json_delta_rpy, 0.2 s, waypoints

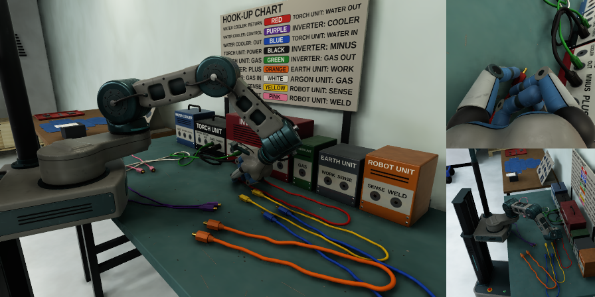R 543 84 17, -19 73 -65, 97 26 1, 12, tips 0 -15 159, -13 0 127, 0 16 156, 24 0 97. Base. Camera 138 -742 391, 37 88 -28, 92 -39 -2

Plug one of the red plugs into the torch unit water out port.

{"arm": {"position": {"x": 0.3, "y": -0.7, "z": -0.6}, "rotation": {"roll": 0.0, "pitch": -0.1, "yaw": -0.2}, "grip": 0.00, "thumb": {"thumb_x": 0.0, "thumb_y": 11.0, "thumb_z": -7.0}, "index": {"index_x": -0.9, "index_y": 0.0, "index_z": 0.4}, "middle": {"middle_x": 0.0, "middle_y": -11.4, "middle_z": -5.3}, "ring": {"ring_x": -0.1, "ring_y": 0.0, "ring_z": 2.2}}}
